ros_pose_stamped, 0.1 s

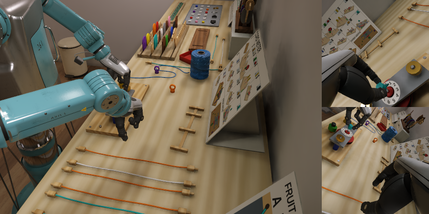R 389 -340 152, 0 0 -100, 62 79 0, 25, tips 15 19 124, 15 75 125, 7 43 74. L 375 -57 109, 0 0 -100, -92 39 0, 5, tips 16 -32 125, 16 -59 126, 7 -45 63. Base. Camera 376 -909 643, 14 79 -59, 98 -18 -1
right_pose: {position: {x: 0.3895, y: -0.3403, z: 0.1524}, orientation: {x: -0.326, y: -0.945, z: -0.001, w: 0.003}}
right_gripper: {position: 0.0249}
right_thumb: {thumb_x: 0.0152, thumb_y: 0.0190, thumb_z: 0.1242}
right_index: {index_x: 0.0153, index_y: 0.0748, index_z: 0.1252}
right_middle: {middle_x: 0.0066, middle_y: 0.0431, middle_z: 0.0744}
left_pose: {position: {x: 0.3753, y: -0.0571, z: 0.1085}, orientation: {x: -0.551, y: 0.834, z: 0.001, w: 0.001}}
left_gripper: {position: 0.0051}
left_thumb: {thumb_x: 0.0161, thumb_y: -0.0322, thumb_z: 0.1248}
left_index: {index_x: 0.0162, index_y: -0.0595, index_z: 0.1259}
left_middle: {middle_x: 0.0068, middle_y: -0.0451, middle_z: 0.0625}
base: {forward: 0.0000, left: 0.0000, turn_left: 0.000}

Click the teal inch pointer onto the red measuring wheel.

right_pose: {position: {x: 0.3895, y: -0.3402, z: 0.1525}, orientation: {x: -0.326, y: -0.945, z: -0.001, w: 0.002}}
right_gripper: {position: 0.0247}
right_thumb: {thumb_x: 0.0151, thumb_y: 0.0189, thumb_z: 0.1242}
right_index: {index_x: 0.0154, index_y: 0.0742, index_z: 0.1252}
right_middle: {middle_x: 0.0066, middle_y: 0.0431, middle_z: 0.0745}
left_pose: {position: {x: 0.3753, y: -0.0571, z: 0.1065}, orientation: {x: -0.550, y: 0.835, z: 0.001, w: 0.000}}
left_gripper: {position: 0.0000}
left_thumb: {thumb_x: 0.0172, thumb_y: -0.0415, thumb_z: 0.1224}
left_index: {index_x: 0.0175, index_y: -0.0497, index_z: 0.1229}
left_middle: {middle_x: 0.0068, middle_y: -0.0451, middle_z: 0.0624}
base: {forward: -0.0002, left: 0.0000, turn_left: 0.000}
